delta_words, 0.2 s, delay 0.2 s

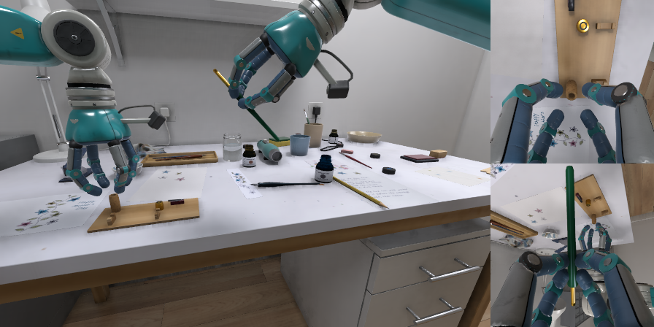R -4 -7 330, -71 68 21, -66 -52 -55, 13, tips 0 -12 122, 12 0 122, 0 14 122, -13 0 123. L -233 136 322, 0 100 0, 86 0 -51, 32, tips 0 23 123, 22 0 123, 0 -22 123, -22 0 123. Base. Head 6 17. Camera 945, 0 29 96, 100 0 0

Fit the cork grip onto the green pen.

R right 0 close 12t500508496i486502492m498485492r516502491 L down 27 tipaway 0 open 1t500500500i500500500m500500500r500500500 B500500500 E500500
